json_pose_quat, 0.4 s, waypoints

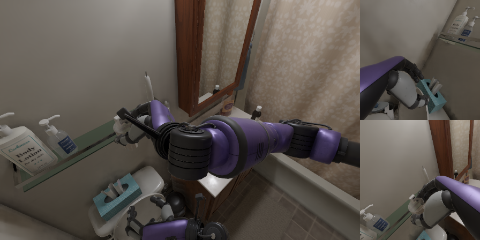R 935 152 578, 67 47 -58, 55 -83 -3, 57, tips 26 36 218, 42 118 219, 10 120 219, -17 75 98, -39 74 89. L 817 233 215, 88 -4 -48, -10 -99 -11, 70, tips 27 -34 218, 42 -130 220, 11 -130 219, -17 -70 116, -37 -68 104. Camera 510 261 1003, 55 -46 -70, -66 -75 -2
{"right": {"position": [0.935, 0.152, 0.578], "rotation": [0.145, -0.853, -0.251, -0.434], "gripper": 0.057, "thumb": [0.026, 0.036, 0.218], "index": [0.042, 0.118, 0.219], "middle": [0.010, 0.120, 0.219], "ring": [-0.017, 0.075, 0.098], "little": [-0.039, 0.074, 0.089]}, "left": {"position": [0.817, 0.233, 0.215], "rotation": [0.019, -0.856, 0.073, -0.512], "gripper": 0.070, "thumb": [0.027, -0.034, 0.218], "index": [0.042, -0.130, 0.220], "middle": [0.011, -0.130, 0.219], "ring": [-0.017, -0.070, 0.116], "little": [-0.037, -0.068, 0.104]}}

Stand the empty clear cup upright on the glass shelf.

{"right": {"position": [1.018, 0.205, 0.627], "rotation": [0.149, -0.854, -0.252, -0.429], "gripper": 0.042, "thumb": [0.028, 0.054, 0.215], "index": [0.040, 0.109, 0.218], "middle": [0.011, 0.113, 0.217], "ring": [-0.018, 0.075, 0.098], "little": [-0.038, 0.074, 0.089]}, "left": {"position": [0.817, 0.232, 0.215], "rotation": [0.019, -0.856, 0.073, -0.511], "middle": [0.011, -0.130, 0.220], "little": [-0.037, -0.069, 0.103]}}
